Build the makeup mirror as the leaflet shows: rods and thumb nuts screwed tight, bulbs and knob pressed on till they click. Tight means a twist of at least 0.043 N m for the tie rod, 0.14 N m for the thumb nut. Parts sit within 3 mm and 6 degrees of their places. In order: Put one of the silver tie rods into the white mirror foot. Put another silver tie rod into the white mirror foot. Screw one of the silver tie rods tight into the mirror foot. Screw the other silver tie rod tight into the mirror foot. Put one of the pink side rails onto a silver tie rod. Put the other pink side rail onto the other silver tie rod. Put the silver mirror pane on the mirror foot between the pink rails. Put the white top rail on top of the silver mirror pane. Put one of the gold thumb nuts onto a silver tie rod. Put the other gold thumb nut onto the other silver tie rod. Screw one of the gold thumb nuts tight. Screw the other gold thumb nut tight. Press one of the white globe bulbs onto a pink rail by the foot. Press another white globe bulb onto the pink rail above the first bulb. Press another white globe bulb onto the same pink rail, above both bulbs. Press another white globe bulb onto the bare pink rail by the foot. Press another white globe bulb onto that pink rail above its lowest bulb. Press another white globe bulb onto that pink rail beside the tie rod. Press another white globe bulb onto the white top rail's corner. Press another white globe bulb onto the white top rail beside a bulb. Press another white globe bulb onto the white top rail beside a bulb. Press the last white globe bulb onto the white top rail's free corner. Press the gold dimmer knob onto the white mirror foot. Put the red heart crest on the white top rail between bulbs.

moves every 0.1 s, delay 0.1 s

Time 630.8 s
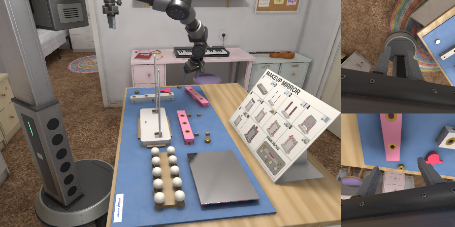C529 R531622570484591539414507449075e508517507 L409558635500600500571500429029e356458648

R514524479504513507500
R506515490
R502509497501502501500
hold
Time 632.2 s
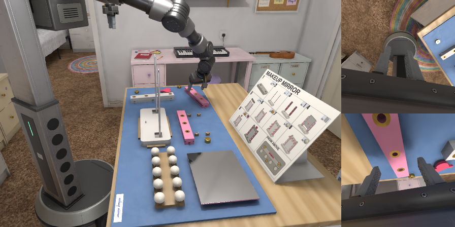C529 R537631560483586548406500467075e505527504 L408558635500600500571500429029e356458648

R501519499
R501524499
R501525499
R500523499499500499500
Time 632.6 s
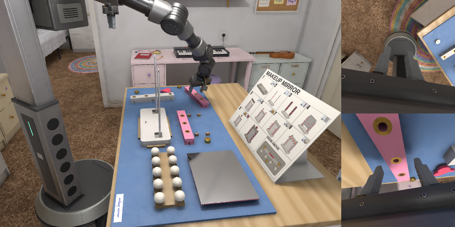C529 R537636560483586548406500467056e504531506 L408558635500600500571500429029e356458648

R500519499499500499460
R501513499500500500460
R501509499500500500460
R500509499500500500490
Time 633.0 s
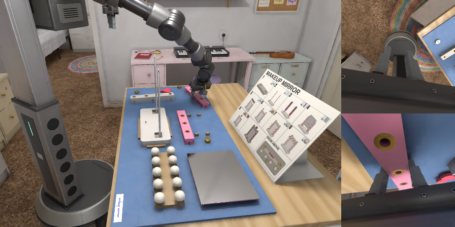C529 R537641560483587547406500467040e501537510 L408558635500600500571500429029e356458648

R500509499500500500490
R500509499500500500490
hold
hold
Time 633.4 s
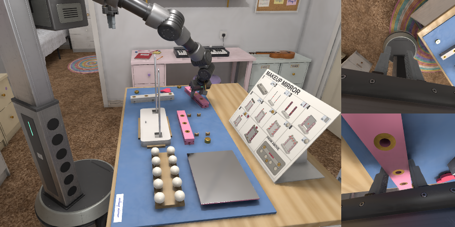C529 R537641560483587547406500467040e501537510 L408558635500600500571500429029e356458648

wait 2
R500498499
R500486500
R501474502500499498500
R498467503501496496500
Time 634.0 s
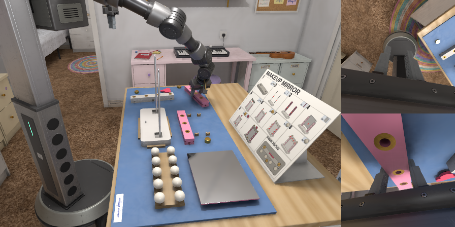C529 R537638560484587547406500467040e503533507 L409558635500600500571500429029e356458648

R494460507502492492500e511459474
R492455511504489487500e509459470
R491451514505487485500e505461469
R491449514505486484500e502465470
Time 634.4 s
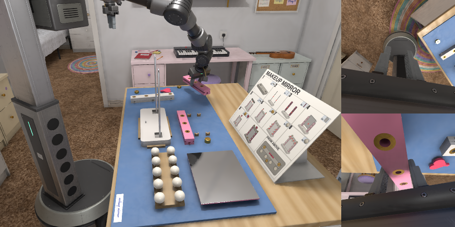C529 R536621563490587548410512458040e508518497 L408558635500600500571500429029e356458648

R491448514504486483500e500470473
R489447513504486483500e498474474
R488446514504485483500
R488447514503486483500
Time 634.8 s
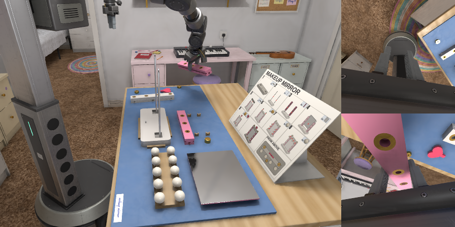C529 R532597568501585552426536443040e508504485 L409558635500600500571500429029e356458648

R490448514502486483500
R492448514501486482500
R494449514501487482500
R494448514500487482500
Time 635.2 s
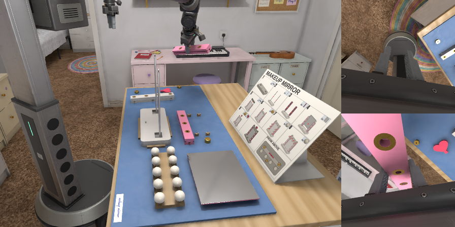C529 R527574574511582556450553432040e506498477 L408558635500600500571500429029e356458648

R493449514500487483500
R492452514500488483500
R493464512500491487500
R495476509500493491500
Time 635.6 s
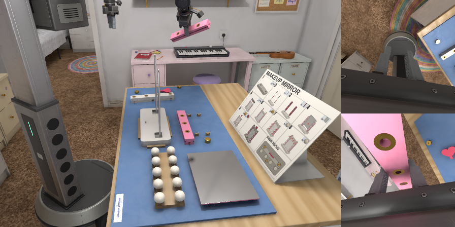C529 R525551579521578559478563425040e506494476 L408558635500600500571500429029e356458648

R498491504500496495500
R500500501
R500505500
hold
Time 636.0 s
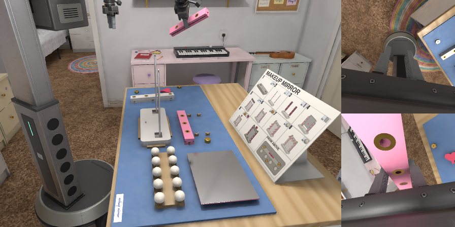C529 R523543581524576561489564424040e506492478 L408558635500600500571500429029e356458648

hold
hold
hold
B496500494
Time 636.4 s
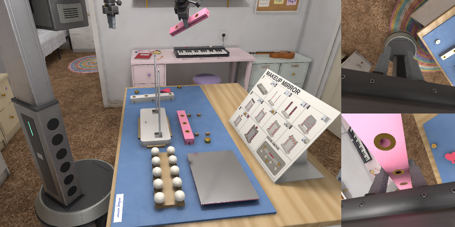C529 R523543581524576561489564424040e506492478 L408558635500600500571500429029e356458648

B489500482
R500504497501500500500 B481501469
R499502493 B474501458
L499502494 B468501448
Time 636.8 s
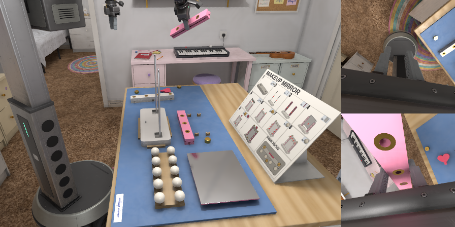C529 R524544566528576559483564425040e501492466 L413558627500600499566500425029e360458644

R498502494 L499503495 B463502440
B458503431
L499505500 B455503428
B454503428
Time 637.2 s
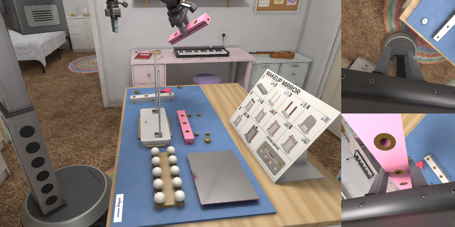C529 R517544516539576553469564430040e477492426 L421558599500600500550500413029e372458628

R498503500500501500500 B453503425
B455503427
B457503431
R509504510 B460503436
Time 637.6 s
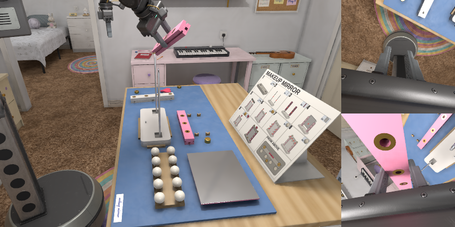C529 R495543461551575543454565440040e440492386 L419557563501600501529501404029e382459605

B466502446
R509504508 B473502458
B479501467
L499500500 B486501478
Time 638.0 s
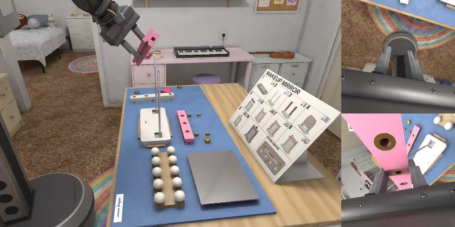C529 R477545430556576534445564447040e406492362 L419559543500600500513500401029e386460586

R500500501 B493501489
R504502505
L507504505
hold
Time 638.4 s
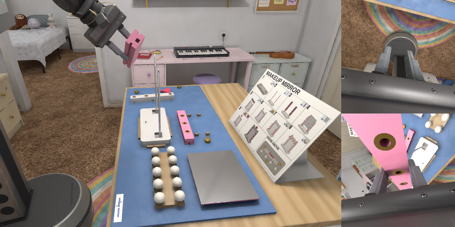C529 R472544425557575532444565449040e397492357 L416558538500600500511500401029e386460581

R502501499500499500500
hold
hold
hold
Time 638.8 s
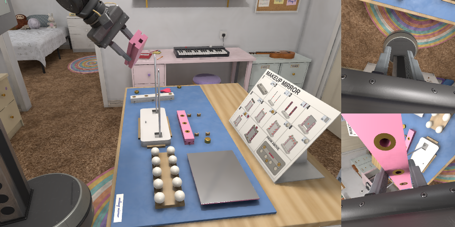C529 R472544424557575533444565448040e398492357 L417558539500600500510500401029e386460582

hold
hold
hold
R503499504496497497500 L501501500 B500500500
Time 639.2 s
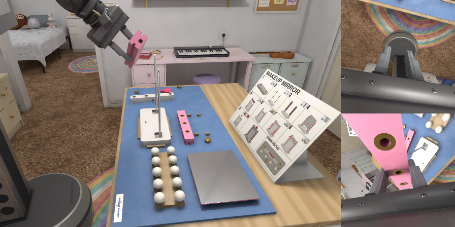C529 R473544425557576533444564448040e397492357 L417559539500600500510500401029e386460581

R505496508492494493500
R509493515487491489500
R513491520484489487500
R515489523481488486500
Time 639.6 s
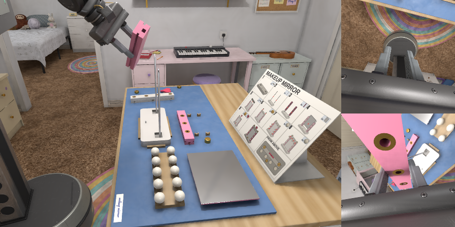C529 R474542428562573528457562435040e400492359 L417558538500600500510500401029e386460582

R515488523480488485500
R515488522480488485500
R514488522479488486500
R514489522479489487500
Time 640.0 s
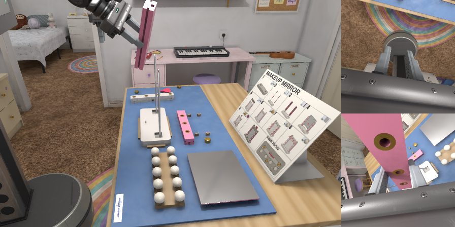C529 R480537438573566520482547413040e409490367 L417558539500600500510500401029e386460582

R514489523479489487500e515487518
R513491521480490488500e513486517
R512493519481492490500
R510495516484493491500
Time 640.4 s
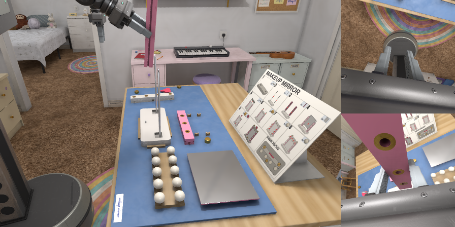C529 R485532447581557513502520402040e418486377 L417558539500600500510500401029e386460581

R509498513486494492500
R508505510490496494500
R506510507493497497500
R505509504
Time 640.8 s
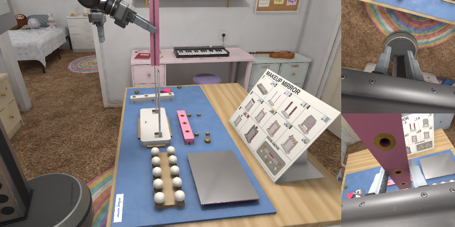C529 R487532452586550510510502401040e423486385 L417558539500600500510500401029e386460582

R503505501
R502503500500500500500
hold
hold
